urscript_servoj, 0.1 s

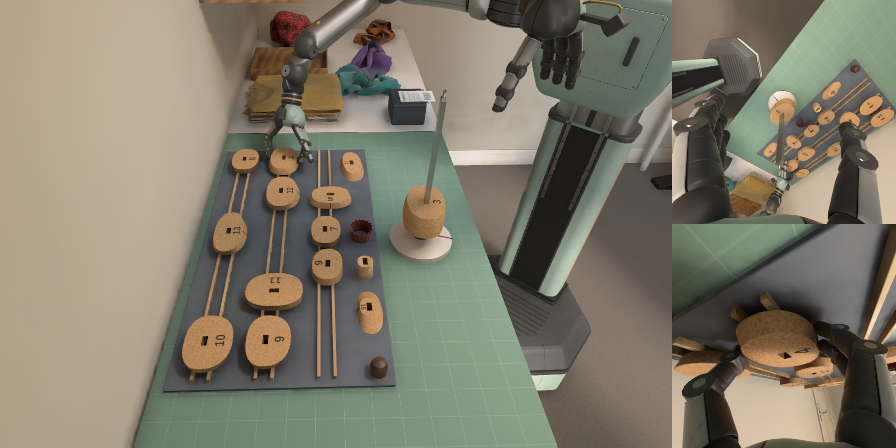R joints 98 86 -127 76 -33 26 -21, 509 -624 836, 49 26 -84, -38 92 6, 80, tips 0 -51 145, 23 41 147, 0 46 147, -23 91 138. L joints 149 -3 -131 74 -69 69 -32, 530 12 1257, -1 0 -100, 98 -17 0, 126, tips 0 76 145, 23 -74 147, 0 -74 147, -23 -74 147. Torso joints 725. Base. Camera 1231 242 1575, -55 -50 -67, -68 74 0
servoj([1.7181, 1.5067, -2.2233, 1.3222, -0.5677, 0.4455, -0.3746]) # right
rq_move(94) # right
set_thumb([0.000, -0.051, 0.145]) # right
set_index([0.023, 0.041, 0.147]) # right
set_middle([0.000, 0.046, 0.147]) # right
set_ring([-0.023, 0.091, 0.138]) # right
servoj([2.6086, -0.0611, -2.2941, 1.2961, -1.2036, 1.1972, -0.5647]) # left
rq_move(0) # left
set_thumb([0.000, 0.076, 0.145]) # left
set_index([0.023, -0.074, 0.147]) # left
set_middle([0.000, -0.074, 0.147]) # left
set_ring([-0.023, -0.074, 0.147]) # left
set_torso([0.725])
set_base([0.000, 0.000, 0.0000])

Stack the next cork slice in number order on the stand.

servoj([1.7574, 1.5239, -2.1866, 1.3543, -0.6420, 0.4171, -0.3872]) # right
rq_move(124) # right
set_thumb([0.000, -0.032, 0.144]) # right
set_index([0.023, 0.027, 0.146]) # right
set_middle([0.000, 0.030, 0.146]) # right
set_ring([-0.023, 0.087, 0.141]) # right
servoj([2.6093, -0.0590, -2.2930, 1.2983, -1.2039, 1.1959, -0.5643]) # left
set_base([0.000, 0.000, -0.0001])
